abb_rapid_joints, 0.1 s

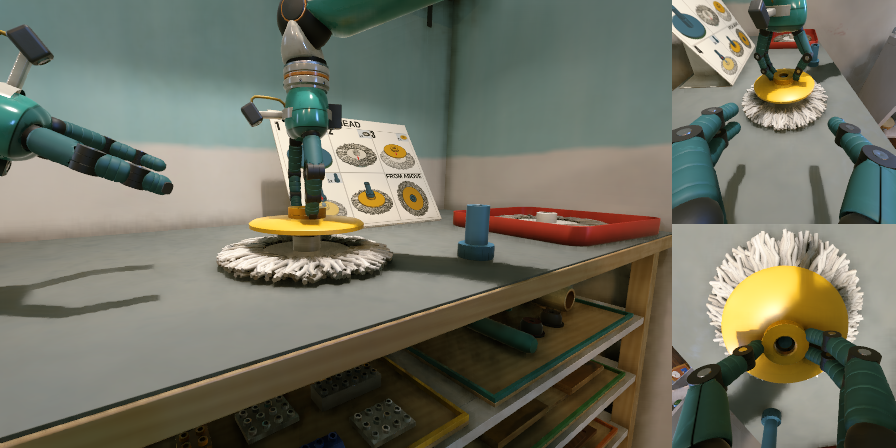R joints -36 146 66 83 -62 79 -125, 555 -266 77, 0 0 -100, 94 -33 0, 43, tips 0 -30 145, 12 30 147, -12 30 146. L joints 88 45 -40 92 -72 52 -137, 556 -80 115, 0 -93 -38, -99 4 -10, 99, tips 0 59 146, 12 -58 147, -12 -58 147. Torso joints 333. Base. Camera 166 -51 114, 82 -55 -14, -56 -83 0
T_ROB_R: MoveAbsJ [-36.0,145.8,65.9,83.1,-62.4,78.7,-125.1], vmax, fine, tool0;
T_ROB_R: g_MoveTo 43.5;
T_ROB_R: Set_thumb [0.0,-30.4,145.3];
T_ROB_R: Set_index [11.5,30.1,146.5];
T_ROB_R: Set_middle [-11.5,30.2,146.5];
T_ROB_L: MoveAbsJ [88.3,44.7,-40.3,92.4,-71.5,52.5,-137.0], vmax, fine, tool0;
T_ROB_L: g_MoveTo 99.2;
T_ROB_L: Set_thumb [0.0,58.7,145.6];
T_ROB_L: Set_index [11.5,-57.6,146.9];
T_ROB_L: Set_middle [-11.5,-57.7,146.8];
Set_torso [333.0];
Set_base [0.0,0.0,0.0];

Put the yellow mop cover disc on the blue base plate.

T_ROB_R: MoveAbsJ [-36.4,145.9,65.8,83.3,-62.5,78.1,-125.1], vmax, fine, tool0;
T_ROB_R: g_MoveTo 28.9;
T_ROB_R: Set_thumb [0.0,-12.6,140.4];
T_ROB_R: Set_index [11.5,15.5,142.7];
T_ROB_R: Set_middle [-11.5,15.7,143.4];
T_ROB_L: g_MoveTo 99.7;
T_ROB_L: Set_index [11.5,-57.9,146.9];
T_ROB_L: Set_middle [-11.5,-58.0,146.7];
Set_base [0.0,-0.2,0.0];
